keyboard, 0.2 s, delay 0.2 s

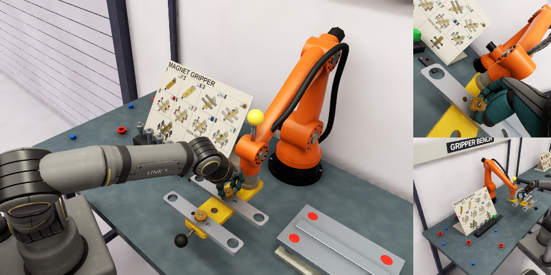R 62 612 591, 0 100 0, 71 0 70, 21, tips 11 22 104, 18 57 105, 4 55 105. Base. Camera 782, 1 60 80, 100 -1 0

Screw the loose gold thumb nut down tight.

> f1 e14 x15 thumb 2 0 0
